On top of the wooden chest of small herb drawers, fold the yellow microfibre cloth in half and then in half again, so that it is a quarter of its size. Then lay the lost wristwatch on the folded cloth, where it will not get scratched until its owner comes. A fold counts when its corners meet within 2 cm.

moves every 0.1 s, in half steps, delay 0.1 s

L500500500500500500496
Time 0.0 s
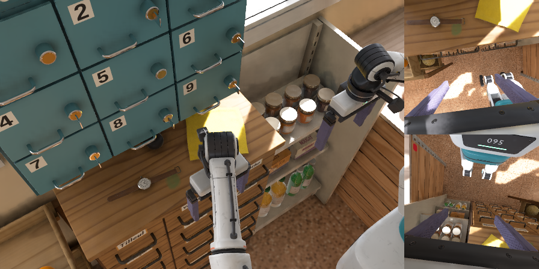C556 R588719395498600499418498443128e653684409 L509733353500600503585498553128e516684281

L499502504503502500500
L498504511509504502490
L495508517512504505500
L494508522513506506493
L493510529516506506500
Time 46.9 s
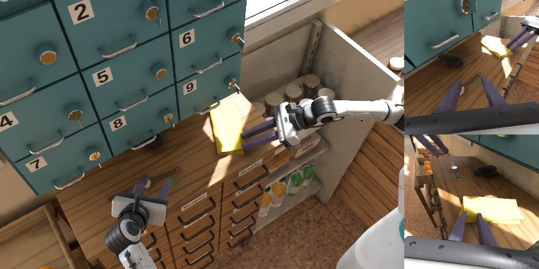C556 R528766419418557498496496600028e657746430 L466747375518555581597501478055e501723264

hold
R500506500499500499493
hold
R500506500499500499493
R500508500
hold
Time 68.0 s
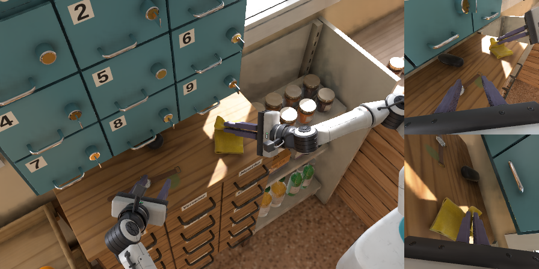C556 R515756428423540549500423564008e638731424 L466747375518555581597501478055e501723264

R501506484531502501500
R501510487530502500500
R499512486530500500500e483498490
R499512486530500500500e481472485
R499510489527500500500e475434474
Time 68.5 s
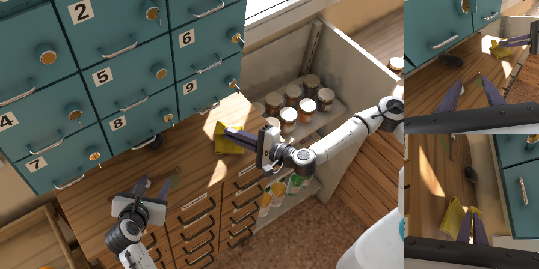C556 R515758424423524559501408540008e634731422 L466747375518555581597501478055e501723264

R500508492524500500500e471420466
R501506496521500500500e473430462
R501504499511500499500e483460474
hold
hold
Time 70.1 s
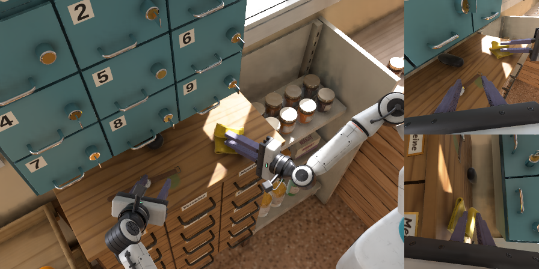C556 R516758420423514562501403523023e627715413 L466747375518555581597501478055e501723264

R505490459484500499500
R509484451479500500500
R513478450473500500500
R516476450470500500500
R519472455469500499500
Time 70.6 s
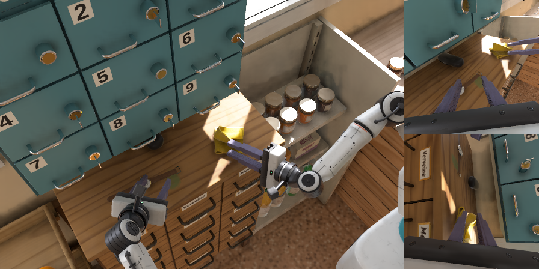C556 R518755408423524559501408538027e627712412 L466747375518555581597501478055e501723264

R519470464470500500500
R512480478482500499500
R503494494493500499503
hold
hold
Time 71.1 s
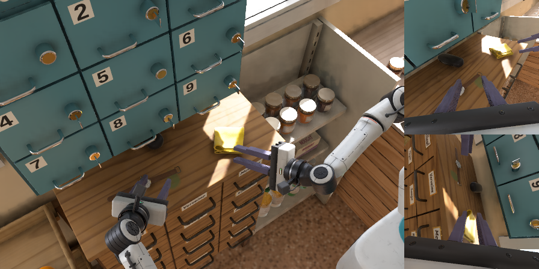C556 R521750400423536553500417556027e630709413 L466747375518555581597501478055e501723264

hold
R500500500501500501496
hold
hold
hold
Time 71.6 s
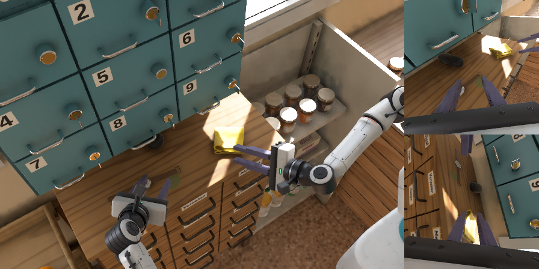C556 R521750400423535553501417556030e630710413 L466747375518555581597501478055e501723264

R510500504500498500514e512490505 L499500501500494500500
R520500508500498500511 L499500501500488500500
R530498511500496500500 L500500503500484500500
R533500514499494499515 L500500503500482500500
R536498517499494499500 L497502503500480500500
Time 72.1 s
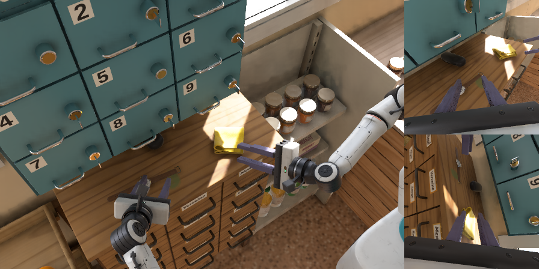C556 R525750402422535551499417556043e634708416 L466747375512555583599501485055e502724262

R539498517500494500500 L497502503500478500500
R540500518500494500506 L497502503500476500500
R543502521500492500508 L497502503500474500500
R545500522500492500500 L496502504500474500500
R546498520500492500504e565498521 L496504504500472500505
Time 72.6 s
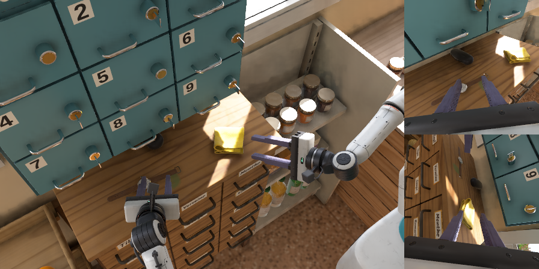C556 R537749407418535545495417556047e652709425 L466748376492555583600501509055e504726257

R543498521500492500500e566498517 L494504503500470500500
R543500521500494500504 L494504503501470499500
R543500521500494500500 L493508505501468499500
R540500518500494500503 L493508505500468500500
R538500515500494500500 L494506503500468500500
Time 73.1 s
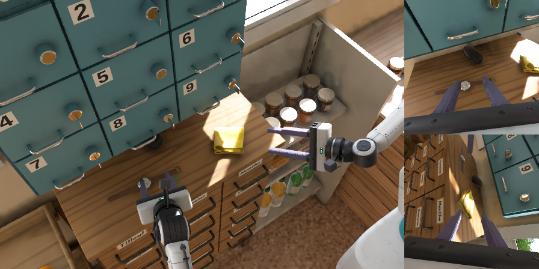C556 R548749412415535540492417555055e666710428 L465749377471555578594501534060e504726256

R533500514499494499500 L493506502499468499500
R528502514 L490506502500466500500
R523502510500496500500 L490506502500466500500
L490508502500466500503e493474537
R503500503501500499505 L490508502500466500500
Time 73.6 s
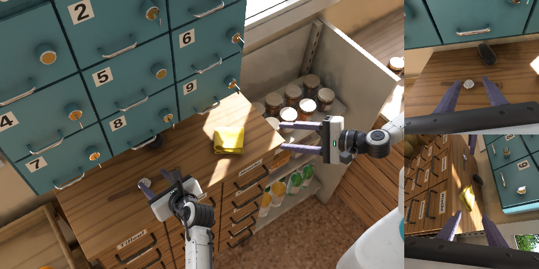C556 R556749415414535536489417555058e680713429 L463751378449555566579501561060e503719262

L490510502501468499500
R500500500500500500500e501492499 L489510503500468500500
L490510505500468500496
R500500500500500500497 L492510506500468500500
L492512506500470500500
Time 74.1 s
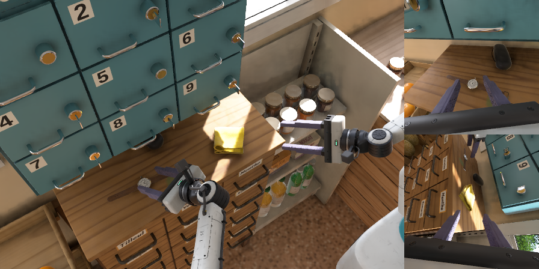C556 R557749416414535536489417555063e681712429 L461753380431555547557501582063e502710275

L492512506500472500500
L490512505500474500500
L490512505500474500500
L493510505500476500500
L495510506500478500500
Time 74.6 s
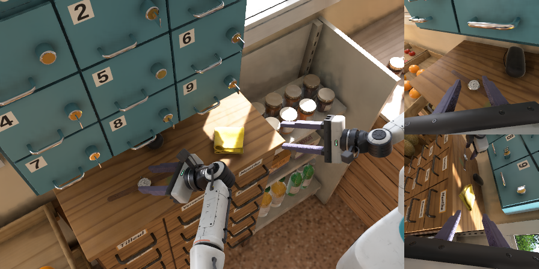C556 R557749416414535536489417555060e681712429 L459756381421555527533501594059e503704291

L493510505500480500500
L493510505500480500500
L494508503500482500500
L496506504500486500500
hold
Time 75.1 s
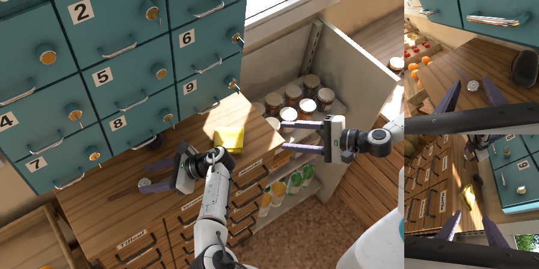C556 R557749416414535536489417555060e680712429 L457759383417555511514501599059e505703304

L497502500
L499500499500500500500
hold
hold
L499504501
L496508502
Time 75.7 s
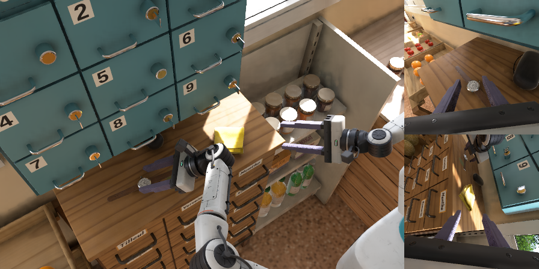C556 R557749416414535536489417555060e681712429 L457759383417555508511501599059e505703306

L494512500
L494512500500500500497
L494512500500500500507
L496510502
L496510502
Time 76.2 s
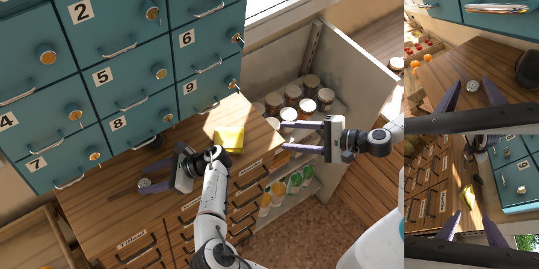C556 R557749416414535536489417555060e681712429 L455762383417555508511501599058e505704307

L496510502
L497510500
L500510500
L500506500
hold
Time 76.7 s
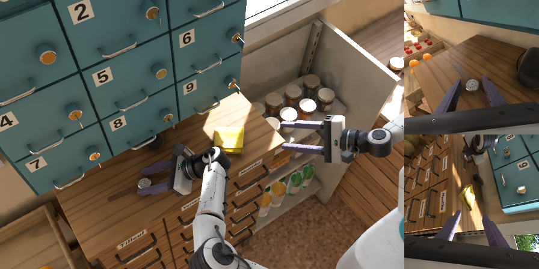C556 R557749416414535536489417555060e681712429 L454765384417555508511501599056e505706307

hold
L499502499500500500495
hold
hold
L501502499500500500495
hold
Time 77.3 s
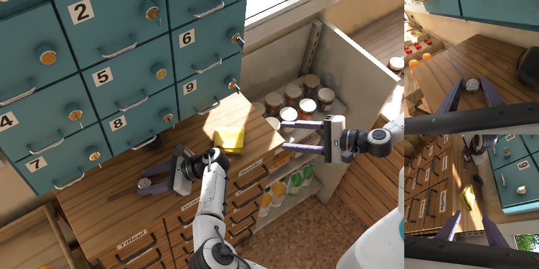C556 R557749416414535536489417555060e681712429 L454765384417555508511501599051e505706307

L500502500500500500495
hold
L500502500500498500495
hold
L500502500500500500495
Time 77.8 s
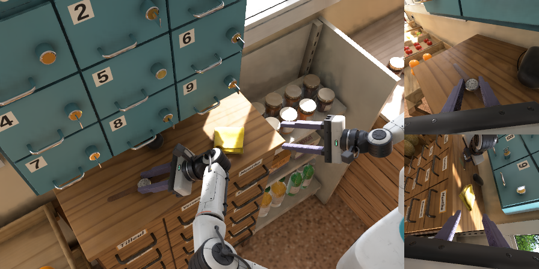C556 R557749416414535536489417555060e681712429 L454765383417554508510501599039e505706307

R500500500
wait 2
L500498500500500497500
L500492500
L500482500
L503476500
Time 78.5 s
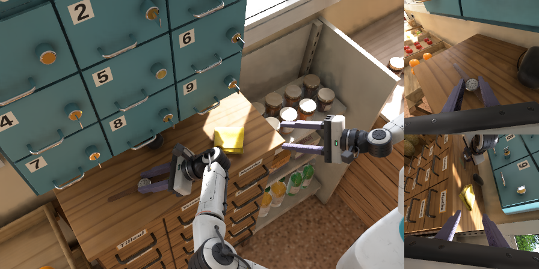C556 R557749416414536536489417555060e681712429 L454764383417555508510501599039e505705307

L507472498
L510470498e501494490
L514470496
L514474496
L510482498
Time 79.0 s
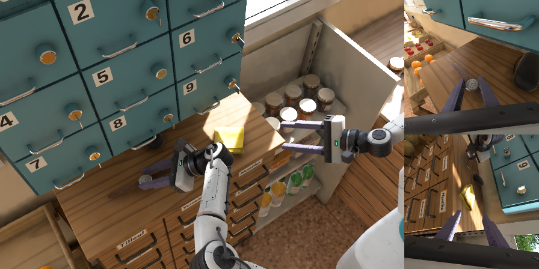C556 R557749416414535536489417555060e681712429 L457758383417556508510501599039e505703305

hold
hold
hold
L514496505500506500500
L530494511500512500500
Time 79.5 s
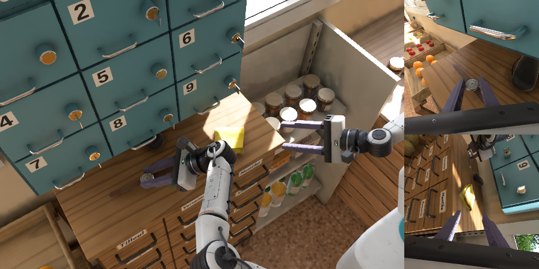C556 R557749416414535536489417555060e681712429 L458755383417555509511501599039e506702305

L540490515500514500500
L545490519500514500500
L549490523499518499500
L554490524500520500500
L555490526500520500500
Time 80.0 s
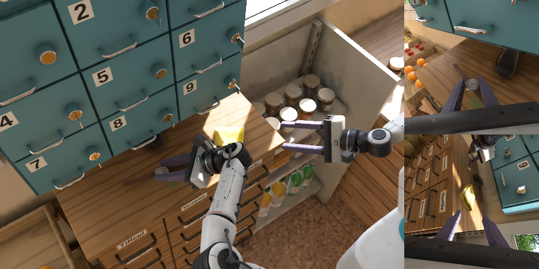C556 R557749416414535536489417555060e681712429 L470753388419556521526501597039e507700303

L552494529500522500500
L550496532500524500500
L547496532500524500500e498502496
L544496532500526500500
L543500531500526500500
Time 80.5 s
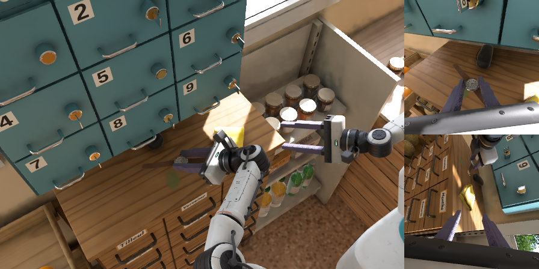C556 R557749416414536536489417555060e681712429 L484751395426555538546501589039e508698303

L541496529500526500500
L541494529500528500500
L541496529500528500500
L541500529500526500500
L541500529500526500500
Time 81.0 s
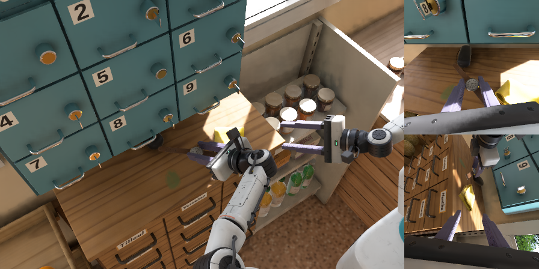C556 R557749416414535536489417555060e681712429 L495751403437555555567501575039e507698301

L542500528501528499500
L542500528501528499500
L541500532500526500500e493510502
L546502536500528500500
L546502539500528500500
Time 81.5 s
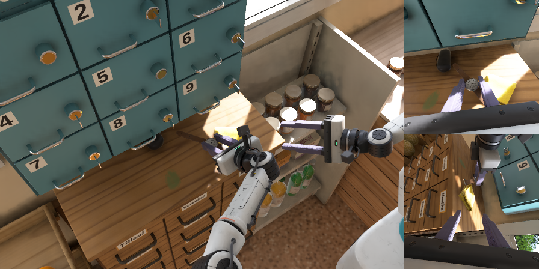C556 R557749416414535536489417555060e681712429 L506751411453555569583501556039e506699300

L543502536500526500500
L537504534500522500500
L528506528501516499500
L522508523501510499500
L515516516500504500500
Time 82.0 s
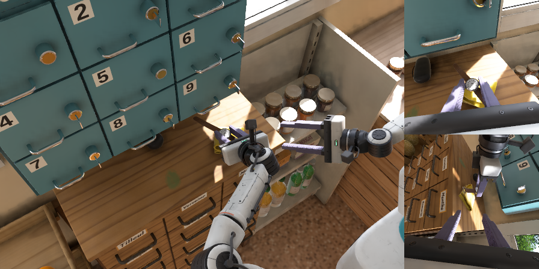C556 R557749416414536536489417555060e681712429 L516752420469555577593501537039e506700304

L510524512
L506518505
hold
hold
hold
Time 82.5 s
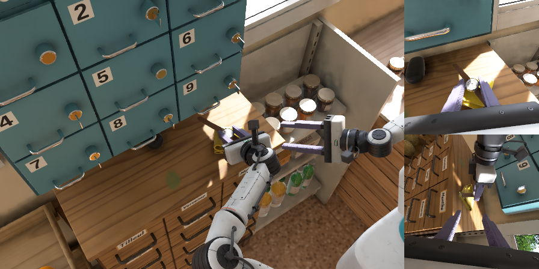C556 R557749416414535536489417555060e681712429 L518756422469555577593501537039e507701307

L499500501
L499504501500506500500
L499508501500510500500
L499510501500510500500
L499510501
L500510500
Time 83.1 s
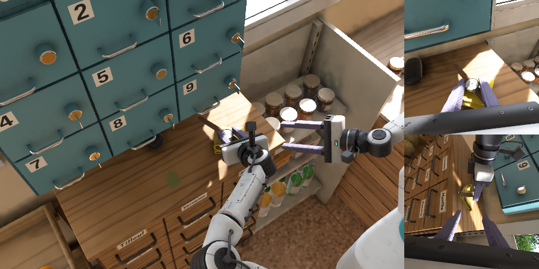C556 R557749416414535536489417555060e681712429 L517757422474555579595501531039e505703305

L501512499
L501512499
L500510500
L501508501
Le496510499
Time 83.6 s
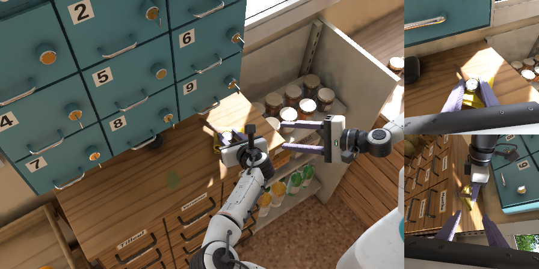C556 R557749416414535536489417555060e681712429 L517760422473555579595501531039e505704306

L500500500
hold
hold
hold
L500500500500502500514
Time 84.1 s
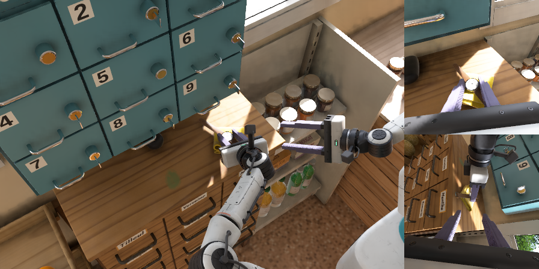C556 R557749416414535536489417555060e681712429 L517760422473555579595501531039e505705306

L500500500500502500509
hold
hold
hold
L500500500500500500497
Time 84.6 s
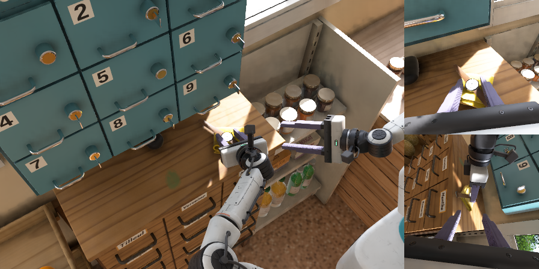C556 R557749416414535536489417555060e681712429 L517760422474555579595501530048e505705305

hold
hold
L500498500500500500505
L500494500
L500486497500500500511
L501476496
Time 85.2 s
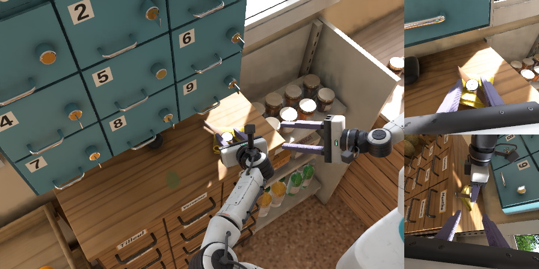C556 R557749416414535536489417555060e681712429 L517760422474555579595501530056e505705305

L502470491500500500507
L505468488501504501500
L509470484503510500509
L510472480503514500500
L509476476503518500508
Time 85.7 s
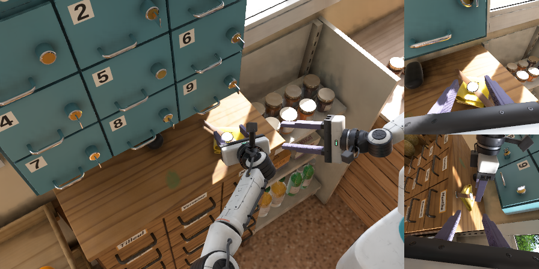C556 R557749416414535536489417555060e681712429 L519751419478554581597501526072e505702300

L506482473503520500500
L503490467503520500509
L497494465503520500500
L491496462501520501507
L487496464501518501500
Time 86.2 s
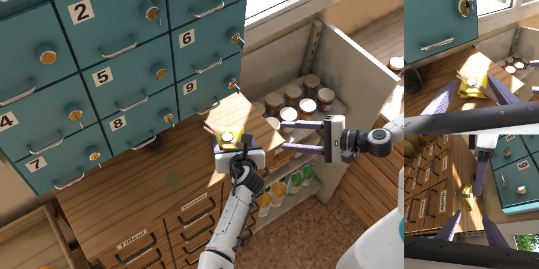C556 R557749416414535536489417555060e681712429 L519748410493552585600501508096e502706286

L486496465503516500504
L484498470503514500500
L486498477501512501500
L491498489
hold
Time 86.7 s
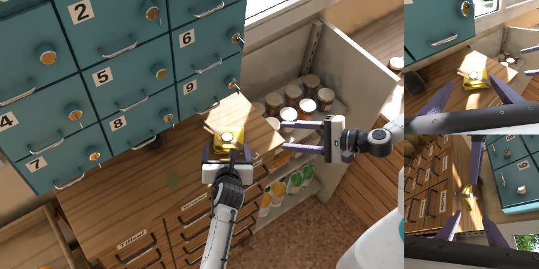C556 R557749416414535536489417555060e681712429 L515747402504550587600501494100e501714273

hold
hold
R510492504500500500510 L496494486500500500504
R523482507500500500526 L496486472500500500511
R534474507 L495476458
R540472507500500500539 L493472451500500500518
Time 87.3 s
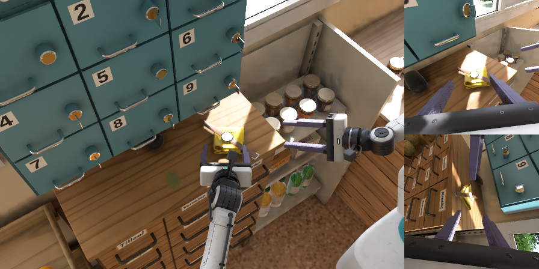C556 R559747417414535536489417555064e684711428 L514746400504550587600501494100e501715270

R543468509 L490472445
R543466509500500500515e561488480 L490472445500500500506
R543466509 L492472444
R541470508500500500510 L492472447499500499504
R534476507 L491474457
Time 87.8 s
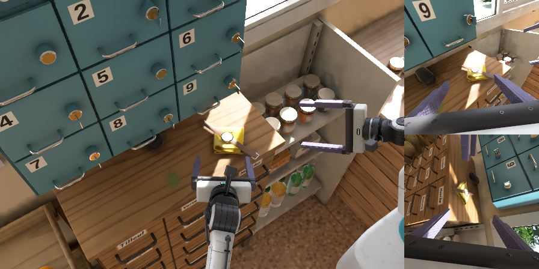C556 R571739419414535536489417555118e700709424 L512738385504550587600502495124e504724257

R527480506 L493482466
R514488505 L495492482
hold
hold
hold
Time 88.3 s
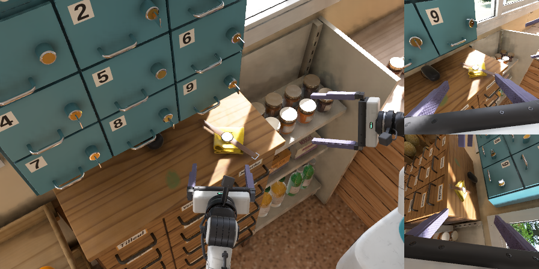C556 R577734420413535536489417555128e707710421 L511734377504550587600501494128e505728253

hold
hold
L500500500
hold
hold
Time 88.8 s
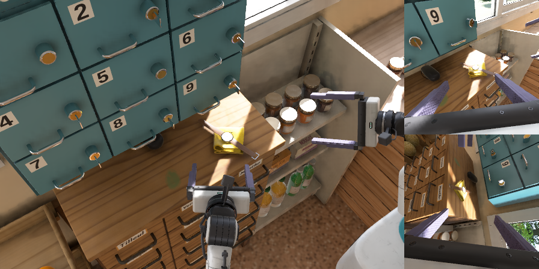C556 R577734420414535536489417555128e707710421 L511734377504550586600501494128e505728253

hold
hold
hold
hold
hold
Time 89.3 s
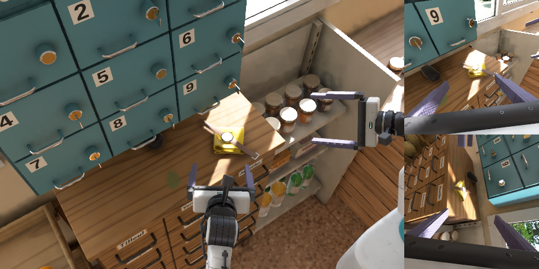C556 R577734420414535536489417555128e707710421 L511734377504550586600501494128e505728253

done
